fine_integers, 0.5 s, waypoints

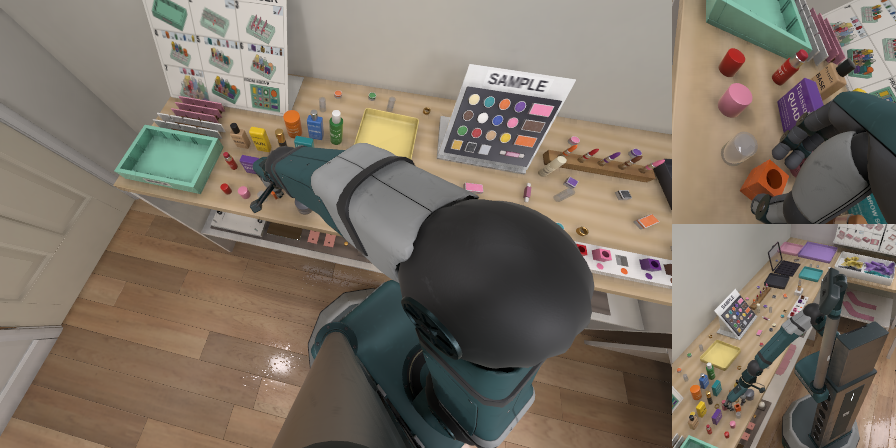R 45 580 36, 0 0 -100, -1 100 0, 37, tips 16 22 124, 21 73 125, 4 75 125. Base. Head 52 69. Camera -25 217 605, 23 28 -93, 78 -62 0
4548,57954,3638,-84,31371,-71,3684,1563,2181,12387,2122,7277,12502,441,7453,12469,0,0,0,8995,11997

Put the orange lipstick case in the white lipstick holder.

4603,57936,3096,-106,31392,-44,3935,1469,1969,12473,2121,7412,12553,442,7399,12564,-1,0,3,9001,11997
